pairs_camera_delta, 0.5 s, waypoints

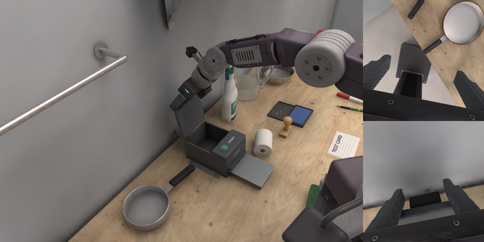R -2 -70 932, -41 37 83, 62 -55 55, 68. L 165 171 269, 12 76 63, -10 -63 77, 110. Camera 740, -11 -76 -64

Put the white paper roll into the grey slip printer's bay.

R: position x=+1 y=-2 z=-4 | L: position x=+2 y=+1 z=-2 rotation rx=+0.0 ry=+0.0 rz=+0.0
